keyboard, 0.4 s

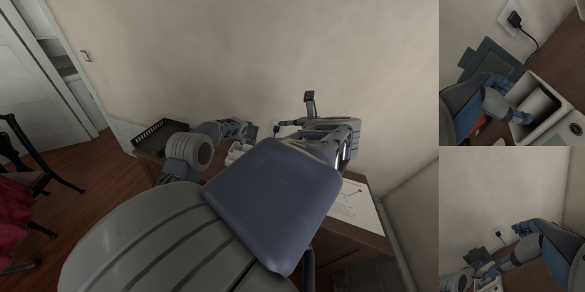R 244 254 417, -37 45 81, 92 10 37, 81, tips 13 -10 103, 18 89 104, 3 89 105, -11 90 102. L 136 549 647, 0 100 0, -41 0 -91, 64, tips 12 -1 105, 17 -77 105, 3 -78 105, -11 -78 102. Camera 680, 0 65 76, 100 0 0

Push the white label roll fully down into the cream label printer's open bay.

L> a11 r45 s25 i10 l4 x1 index 1 1 0
